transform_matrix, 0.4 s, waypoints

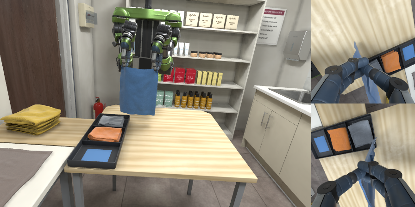R 673 -97 366, 18 -2 -98, -97 14 -18, 0, tips 0 -4 142, 12 -1 144, -12 2 146. L 691 86 362, 17 -1 -98, 87 -46 16, 0, tips 0 4 144, 12 1 145, -12 -4 146. Base. Camera 1772 58 534, -94 4 -34, 1 100 8
right matrix: -0.145 -0.973 0.177 0.673 -0.989 0.144 -0.017 -0.097 -0.009 -0.178 -0.984 0.366; gripper: 0.000; thumb: 0.000 -0.004 0.142; index: 0.012 -0.001 0.144; middle: -0.012 0.002 0.146
left matrix: 0.455 0.874 0.174 0.691 0.888 -0.459 -0.014 0.086 0.068 0.161 -0.985 0.362; gripper: 0.000; thumb: 0.000 0.004 0.144; index: 0.012 0.001 0.145; middle: -0.012 -0.004 0.146
base: 0.000 0.000 0.000

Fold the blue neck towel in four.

right matrix: -0.144 -0.974 0.177 0.673 -0.989 0.144 -0.017 -0.097 -0.009 -0.178 -0.984 0.366; thumb: 0.000 0.014 0.131; index: 0.012 -0.015 0.136; middle: -0.012 -0.017 0.136
left matrix: 0.454 0.874 0.174 0.691 0.888 -0.459 -0.014 0.086 0.067 0.161 -0.985 0.362; thumb: 0.000 -0.017 0.131; index: 0.012 0.016 0.137; middle: -0.012 0.015 0.136
